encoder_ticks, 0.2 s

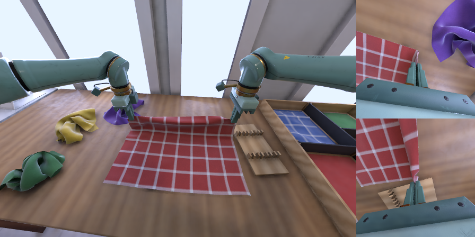R joints 126 39 -110 90 -105 99 -71, 589 -225 100, 0 0 -100, 100 -3 0, 2. L joints 121 32 -107 81 -107 99 -75, 620 200 86, 1 0 -100, 100 -1 1, 3. Torso joints 169. Base. Head 0 42. Camera 231 0 426, 74 0 -67, 0 -100 0
3482,2494,797,3074,848,3174,1236,2,3429,2416,827,2967,825,3175,1190,3,169,0,0,2048,2048,2525

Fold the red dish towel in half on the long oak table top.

3501,2530,803,3153,836,3175,1286,4,3457,2456,831,3048,820,3186,1215,1,169,0,0,2048,2049,2526
